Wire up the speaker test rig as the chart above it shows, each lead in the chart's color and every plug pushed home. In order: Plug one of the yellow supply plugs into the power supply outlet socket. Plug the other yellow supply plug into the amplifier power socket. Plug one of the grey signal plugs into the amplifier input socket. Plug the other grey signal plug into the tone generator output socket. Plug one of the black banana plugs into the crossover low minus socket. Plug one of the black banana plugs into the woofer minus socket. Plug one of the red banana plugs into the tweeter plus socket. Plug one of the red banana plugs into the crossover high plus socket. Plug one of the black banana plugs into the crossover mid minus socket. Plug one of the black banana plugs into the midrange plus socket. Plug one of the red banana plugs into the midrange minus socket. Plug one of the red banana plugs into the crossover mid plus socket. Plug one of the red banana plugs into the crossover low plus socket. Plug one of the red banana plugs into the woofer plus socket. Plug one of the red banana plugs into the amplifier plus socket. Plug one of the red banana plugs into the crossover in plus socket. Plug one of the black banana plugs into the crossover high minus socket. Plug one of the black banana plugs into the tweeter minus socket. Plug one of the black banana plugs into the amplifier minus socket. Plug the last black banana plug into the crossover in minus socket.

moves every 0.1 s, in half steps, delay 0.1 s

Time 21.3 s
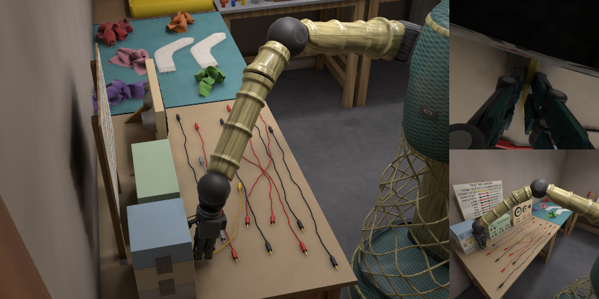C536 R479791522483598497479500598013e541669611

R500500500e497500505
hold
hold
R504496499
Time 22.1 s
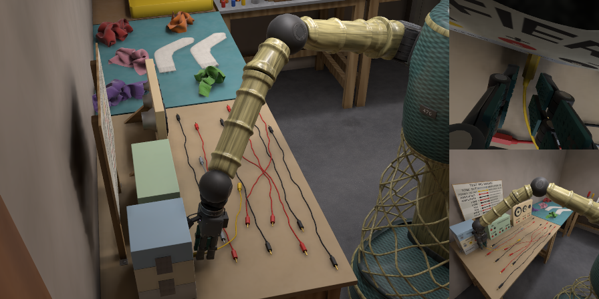C536 R481788523483598497479500598030e542666612

R546462551501534489500
R547466563501546485500e506442538
R545472568500552485500e501448544
R536478568498554486500
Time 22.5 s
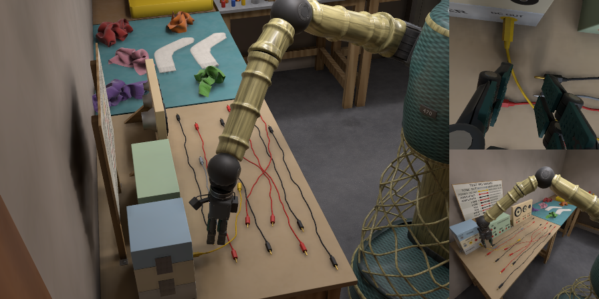C536 R490781533489599500503501600040e544652618

R532484567498554486500
R530486566499554490500
R525488565498554494500
R523486564499554496500
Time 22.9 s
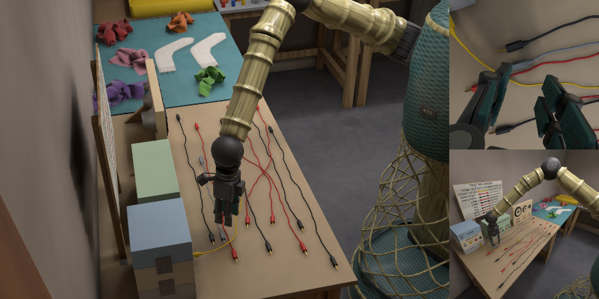C536 R497777548498600500542501591040e546642627

R519488565501554497500e521456521
R519492565502554499500e524458517
R517494566500554500500
R517494568500554500500
